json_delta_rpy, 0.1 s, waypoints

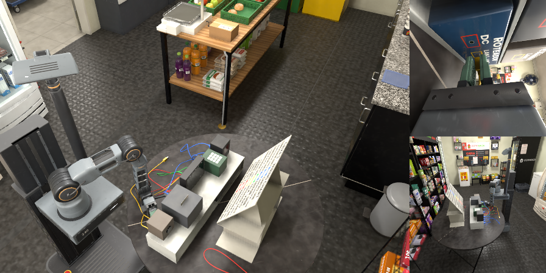R 346 232 52, 91 -42 -6, 6 -2 100, 12. Base. Camera 1055 -322 1535, -42 56 -72, 79 61 1

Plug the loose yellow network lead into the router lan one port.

{"arm": {"position": {"x": 7.3, "y": 0.8, "z": -1.1}, "rotation": {"roll": 0.1, "pitch": 0.5, "yaw": 0.2}, "grip": 0.00}, "base": {"forward": 0.1, "left": 0.0, "turn_left": 0.0}}
